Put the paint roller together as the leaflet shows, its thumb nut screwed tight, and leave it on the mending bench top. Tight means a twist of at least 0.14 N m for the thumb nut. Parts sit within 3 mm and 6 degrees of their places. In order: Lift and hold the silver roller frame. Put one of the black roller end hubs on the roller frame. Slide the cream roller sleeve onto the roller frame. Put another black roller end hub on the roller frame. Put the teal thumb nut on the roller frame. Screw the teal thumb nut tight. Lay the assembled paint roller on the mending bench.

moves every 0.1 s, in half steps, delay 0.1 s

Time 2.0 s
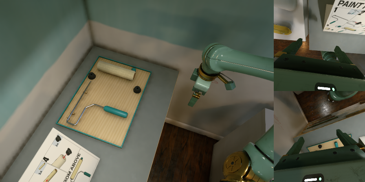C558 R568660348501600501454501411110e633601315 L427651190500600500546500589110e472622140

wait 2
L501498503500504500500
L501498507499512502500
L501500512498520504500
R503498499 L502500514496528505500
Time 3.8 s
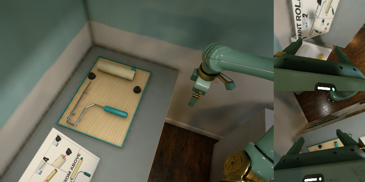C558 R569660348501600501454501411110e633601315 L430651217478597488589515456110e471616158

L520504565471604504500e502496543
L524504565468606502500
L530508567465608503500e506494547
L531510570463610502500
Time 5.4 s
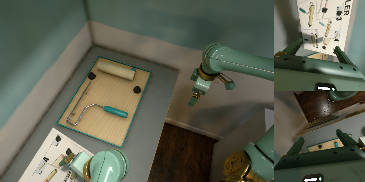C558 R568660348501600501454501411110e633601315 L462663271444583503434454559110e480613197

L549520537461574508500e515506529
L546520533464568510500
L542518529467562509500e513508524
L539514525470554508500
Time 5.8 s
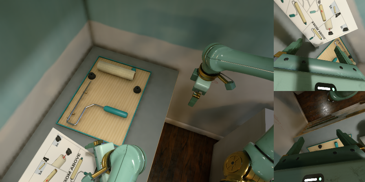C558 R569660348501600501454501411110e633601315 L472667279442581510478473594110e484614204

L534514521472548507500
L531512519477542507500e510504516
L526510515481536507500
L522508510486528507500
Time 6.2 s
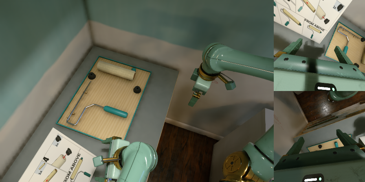C558 R569660348501600501454501411110e633601315 L479670283442580514513493599110e487615208

L516506508489520504500
L511504505493512501500
L505502503496506500500
hold
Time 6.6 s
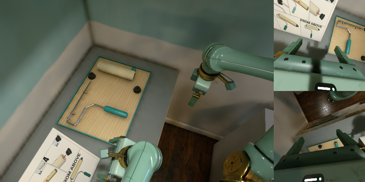C558 R569660348501600501454501411110e633601315 L482672285442580516526500596110e488615210

L501498498
L501498498502500501500
hold
hold
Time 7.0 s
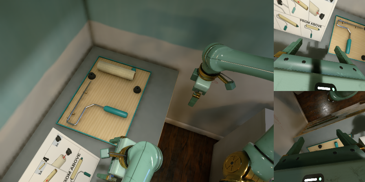C558 R569660348501600501454501411110e633601315 L482672285442580516527500596110e488615210

R497500501
R493502506503502504500
R490506511504502506500
R486508515505502509500e505506509
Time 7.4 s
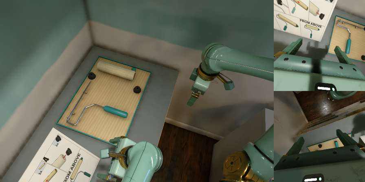C558 R567660349499600502453501412110e633602315 L482672285442580516527500596110e488615210

R479508521507504512500 Le496506500
R474510527510504516500e504512511
R469512532511504519500
R464510538512504521500e506518516
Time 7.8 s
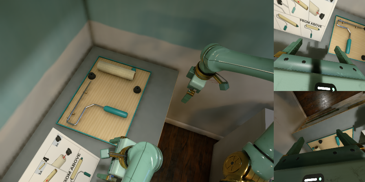C558 R563662354490599507451501413110e633604318 L482672285442580516527500596110e488616210

R458510542514504527500
R452510546516504527500e506524520
R446506548518502531500e504524520
R441502549521500534500e505528522
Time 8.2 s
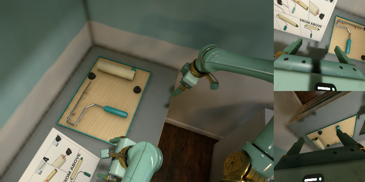C558 R553665363473595517448500414110e634608322 L482672285442580516527500596110e488615210

R436498551521498539500e506534525
R431492551522496542500
R428486548524494542500e501540525
R427478543527492546500
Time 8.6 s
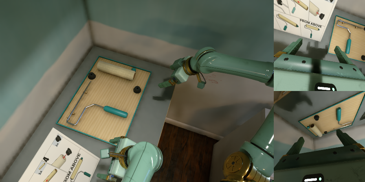C558 R539664374447580529450499413110e634615328 L482672285442580516527500596110e488615210

R425470537530490550500e499544526
R426460529534484549500
R436456523538480545500e498546523
R450454516543480536500
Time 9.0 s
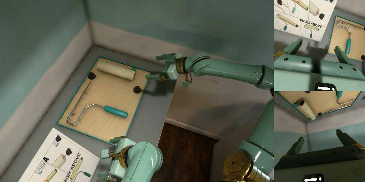C558 R525659381425555536457501410110e634625333 L482672285442580516527500596110e488615210

R463454509549480528500
R469456501553478523500
R470460493555478520500
R468464483557476516500
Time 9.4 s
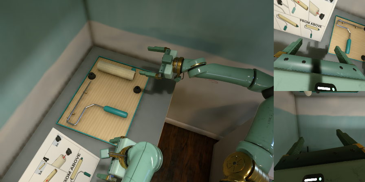C558 R516650383410524536469524408110e633634337 L482672285442580516527500596110e488616210

R466468468558474514500
R465474457558472512500
R464480445559470511500e483538516
R464490436558470508500
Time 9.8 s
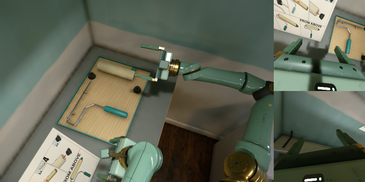C558 R507643375402499521483562424110e631643341 L482672285442580516527500596110e488616210

R465498426559468506500e474540517
R465510421559466502500
R465520419560464500500
R471528417561466498500e469530514
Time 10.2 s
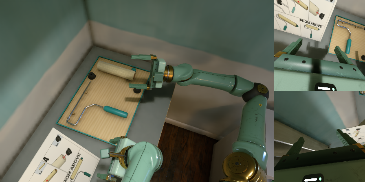C558 R500644359400492494496589455110e626651344 L482672285442580516527500596110e488616210

R474538419560466495500
R476546424559468493500e463518513
R475560432560470491500
R477558440560472491500
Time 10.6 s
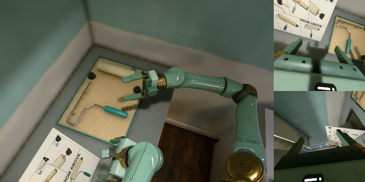C558 R494653342405504469505600498110e618657347 L482672285442580516527500596110e488615210

R481562451559474488500
R483562461558476485500
R482562472558478485500
R482558482555482486500
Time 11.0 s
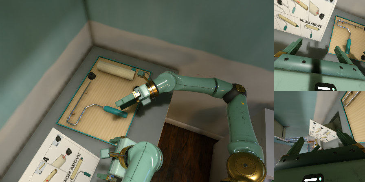C558 R490666332413527458509591541110e610660349 L482672285442580516527500596110e488615210

R484554492554486488500
R484548501553488487500
R485540508551490487500
R484534515548492487500
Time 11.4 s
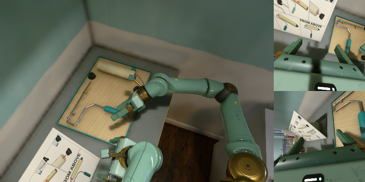C558 R486677331420548463509570571110e602661350 L482672285442580516527500596110e488615210

R484528519545494490500
R483520521544498492500
R484514524541500493500
R487508523537500493500
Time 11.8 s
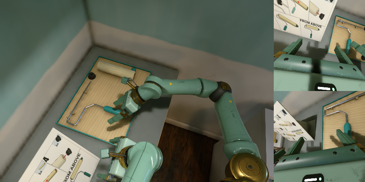C558 R482684335426565481510538592110e595660350 L482672285442580516527500596110e488615210

R489504523531500495500
R489500523529502496500
R490498522526502497500
R490494515523502498500
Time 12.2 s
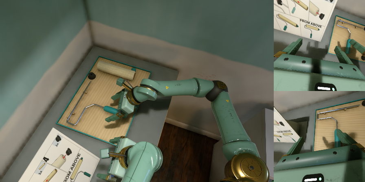C558 R479685340428570497511515598110e590658350 L482672285442580516527500596110e488615210

R491494514519502498500
R495494511514502498500
R497496507510500498500
R498496504506500501500e496506500
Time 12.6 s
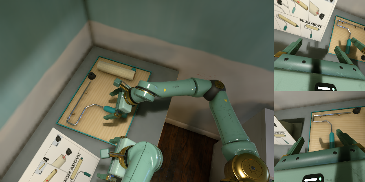C558 R478684343430571507512503599110e587657350 L482672285442580516527500596110e488615210

hold
hold
hold
hold
hold
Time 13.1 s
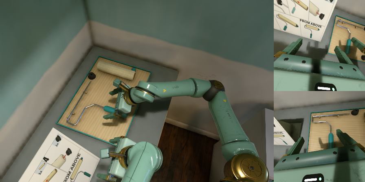C558 R477684344429570508512501599110e587658350 L482672285442580516527500596110e488615210

hold
hold
B502496499
B506490498
B510484497
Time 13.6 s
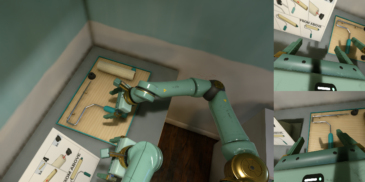C558 R478684345429570509513501599110e587658351 L482672286442580516527500596110e488615211

B513479496
B516474495
B518470494
B520467494
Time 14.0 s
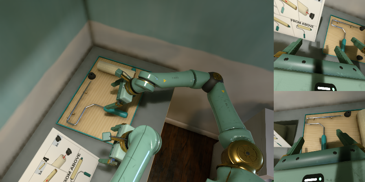C558 R479684358429570509514501599110e588658361 L482672299442580517528500596110e487615222

B521465493
B522463493
B522463493
B522464493
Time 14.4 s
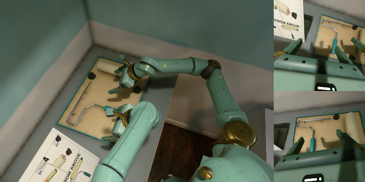C558 R480684375430570511516501599110e590658378 L483672316443580518530500595110e486615241

B520466494
B518469494
B516473495
B514478496
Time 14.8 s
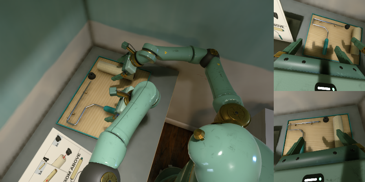C558 R483684396430570512518501598110e592658395 L484672337443580519532500595110e486615260

B510484497
B506490498
B503495499
hold
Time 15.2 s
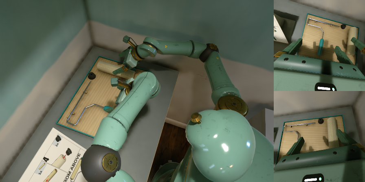C558 R484684404430570512518501598110e593658403 L485672345443580519533500595110e486615270

hold
hold
hold
L497514505500500500489
L493530514500500500479
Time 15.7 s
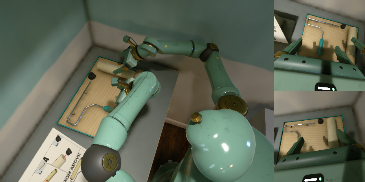C558 R484684404430570513519501598110e594658404 L485672345443580519533500594110e486615270

L490548522
L486562524500500500489
L486568524
L484566524500500500490
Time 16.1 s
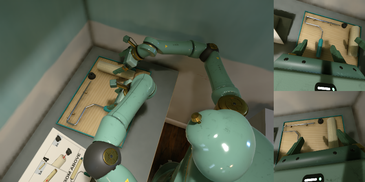C558 R484684404430570513519501598110e594658404 L482682350443580519533501595078e486622274

L483566521
L484568519502500501490
L486570515
L487568514
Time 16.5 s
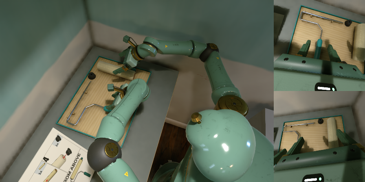C558 R484684404430570513519501598110e594658404 L479696354443580519532501595058e486632279

L489560510e495550511
L491554509
L493544506
L496530505
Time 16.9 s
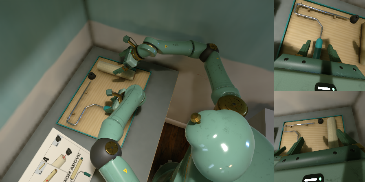C558 R484684404430570513519501598110e593658404 L476710357443580519532501595058e485642282

L499514502
L500504500
hold
hold
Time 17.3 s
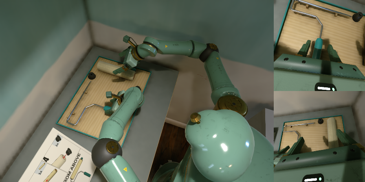C558 R484684404430570513519501598110e593658404 L475714358443580519532500595058e486645283

L501498498
hold
L500502500500500500496
L497510501
L497518501500500500497
L495526502
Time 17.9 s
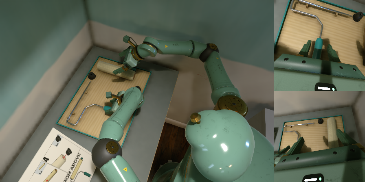C558 R484684404430570513519501598110e593658404 L475715358443580519532500595054e486646283

L495530502500502500497
L493532501
L496526500
L497518501
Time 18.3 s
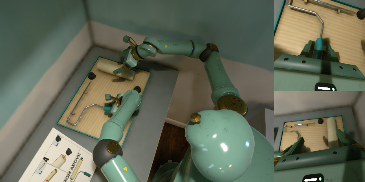C558 R484684404430570513519501598110e593658404 L474722358443580519533501594048e486650284

L498510499
hold
hold
hold
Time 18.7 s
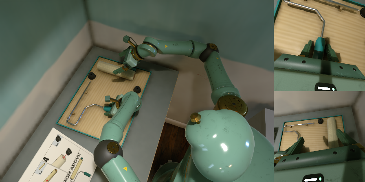C558 R484684404430570513519501598110e593658404 L473724358443580520533500594048e486652284

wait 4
L501498498500500500460
L501498498500500500460
L500498500500500500460
L500498500500500500490
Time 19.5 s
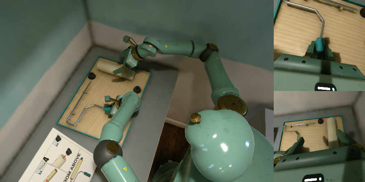C558 R484684404430570513519501598110e593658404 L473724358443580520533501594031e486652284

L502498501500500500490
L503498499500500500490
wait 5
L501490498503500499500
L501480498505500498500
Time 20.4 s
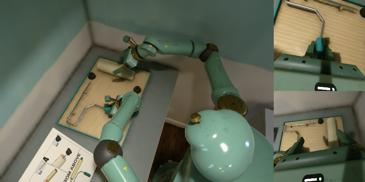C558 R484684404430570513519501598110e593658404 L473724358443580519533501594031e486652284

L504470497510500498500
L506464496511500496500
L504460497512500494500
L504462497511500496500
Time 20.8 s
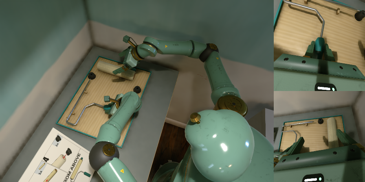C558 R484684404430570512518501598110e593658404 L474719358445580524533494594031e483648281

L504470497510500498500
L504480497507500499500
L503488499
hold
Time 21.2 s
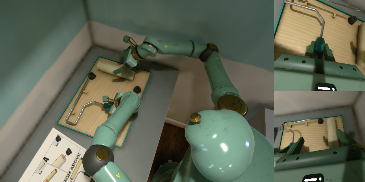C558 R484684404430570513519501598110e593658404 L474714358447579530533487594031e480645278

hold
hold
L508486488506504496500
L518474480512508493500
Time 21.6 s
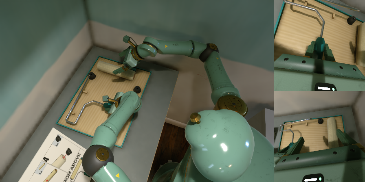C558 R484684404430570513519501598110e593658404 L474713357447579531533486593031e480645278

L527462471519512489500e457488446
L534454465522516486500
L536450462525516485500
L534452461526516483500
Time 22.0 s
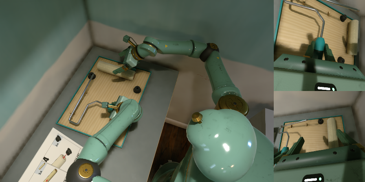C558 R484684404430570513518501598110e594657404 L480705351458578547540470586031e471642267

L531456464526516483500
L530460465525518485500
L529462467527518486500
L525466470527518484500
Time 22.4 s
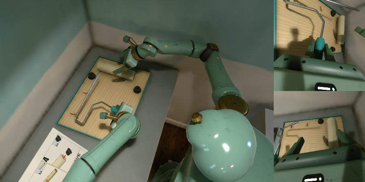C558 R484684404430570512518501598110e594657404 L487696344473571565546450573031e463642251

L521474470526516483500
L517480473525516485500
L515486474524516483500
L512490475523516480500
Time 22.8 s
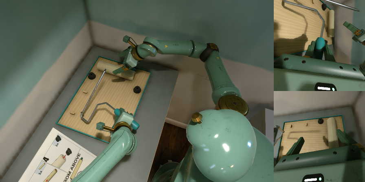C558 R484684404430570512518501598110e594657404 L491691338490559580547432556031e457650236

L511494477520516476500
L510494478518514475500
L511494477518514475500
L509494476520514476500
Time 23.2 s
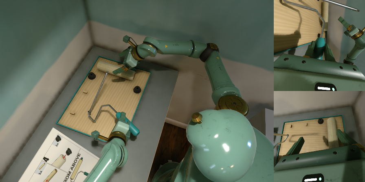C558 R484684404430570512518501598110e594657404 L493690333508547588539417540031e456660222

L507496477520516476500
L506496478518516475500
L506494478518514475500
L504494478518514475500
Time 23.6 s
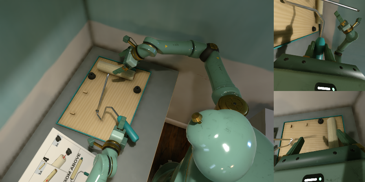C558 R484684404430570512518501598110e594657404 L495689328526531592527407524031e458666211

L503494479518514475500
L501496480518514475500
L500498482517512477500
L499498484516512481500
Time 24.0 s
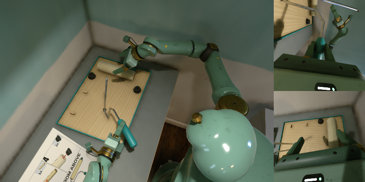C558 R484684404430570513519501598110e594657404 L495689324539512591511401509031e458661207

L501498489511510485500
L502498492509506491500
L500498496504504495500
hold
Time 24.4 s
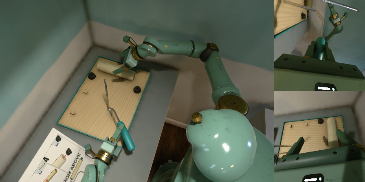C558 R484684404430570513519501598110e594657404 L495689322545501589501400500031e457660208

hold
L503498499
hold
L501500498
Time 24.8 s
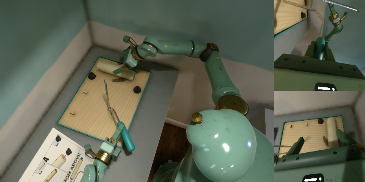C558 R484684404430570513519501598110e594657404 L495689322546501589501400500031e457659208

L500504500501500498500
L502506501
L503504499
L501502498
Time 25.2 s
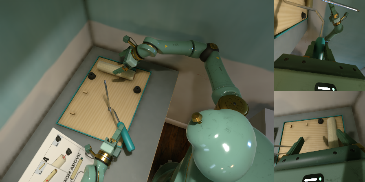C558 R484684404430570513519501598110e594657404 L495690322546500589500400500031e457660208

L500502500
L500504500
hold
L503502499
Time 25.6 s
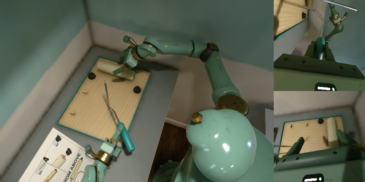C558 R484684404430570513519501598110e594657404 L495691322546500589501400500031e457661208

L503504499
hold
L500498500
hold
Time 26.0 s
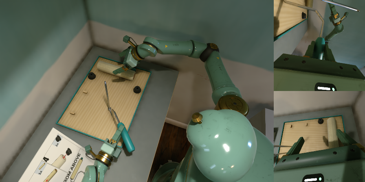C558 R484684404430570513519501598110e594657404 L495692322546499589501400499031e458662208

hold
hold
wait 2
R490508502501504503490 L502498501
R476520504501508503479
